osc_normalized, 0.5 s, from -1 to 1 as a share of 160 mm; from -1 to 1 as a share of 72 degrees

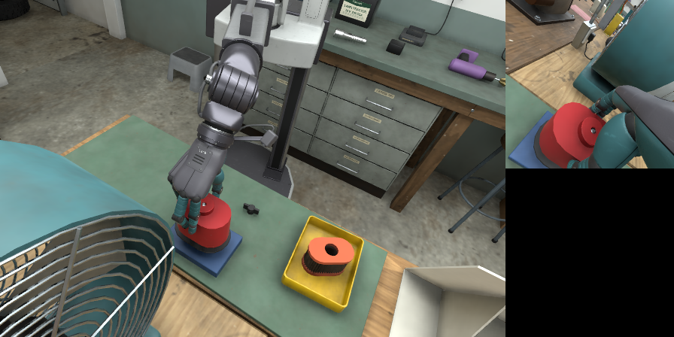R 784 111 128, 0 3 -100, 97 -24 -1, 67, tips 15 5 123, 24 88 123, 6 85 123, -8 28 64, -17 31 57. Camera 1111 240 610, -70 -10 -71, -28 95 13

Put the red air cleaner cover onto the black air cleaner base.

[-0.002, -0.001, -0.033, 0.000, 0.000, 0.000, -0.11, 0.000, 0.000, 0.000, 0.000, 0.000, 0.000, 0.000, 0.000, 0.000, 0.000, 0.000, 0.000, 0.000, 0.000, 0.000]
